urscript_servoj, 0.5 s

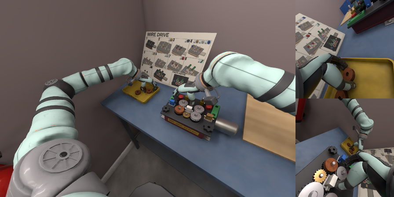R joints 98 28 -61 89 109 -76 20, 490 120 86, 0 0 -100, 15 99 0, 48, tips 12 9 104, 20 69 105, 5 70 105. L joints 59 87 -47 95 123 -61 -10, 559 349 17, 0 0 -100, -71 70 0, 45, tips 12 -10 105, 20 -68 106, 5 -67 105. Torso joints 159. Base. Camera 192 52 414, 54 47 -70, 55 -83 -13
servoj([1.7046, 0.4952, -1.0617, 1.5562, 1.8972, -1.3281, 0.3532]) # right
rq_move(103) # right
set_thumb([0.012, 0.009, 0.104]) # right
set_index([0.020, 0.069, 0.105]) # right
set_middle([0.005, 0.070, 0.105]) # right
servoj([1.0373, 1.5109, -0.8133, 1.6648, 2.1493, -1.0599, -0.1803]) # left
rq_move(114) # left
set_thumb([0.012, -0.010, 0.105]) # left
set_index([0.020, -0.068, 0.106]) # left
set_middle([0.005, -0.067, 0.105]) # left
set_torso([0.159])
set_base([0.000, 0.000, 0.0000])

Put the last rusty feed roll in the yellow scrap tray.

servoj([1.7322, 0.5035, -1.0514, 1.5524, 1.9307, -1.3481, 0.3624]) # right
rq_move(102) # right
set_thumb([0.013, 0.009, 0.104]) # right
servoj([1.0683, 1.5246, -0.8044, 1.6664, 2.1757, -1.1018, -0.1550]) # left
set_thumb([0.012, -0.011, 0.105]) # left
set_middle([0.005, -0.068, 0.105]) # left
set_base([0.000, 0.000, -0.0003])
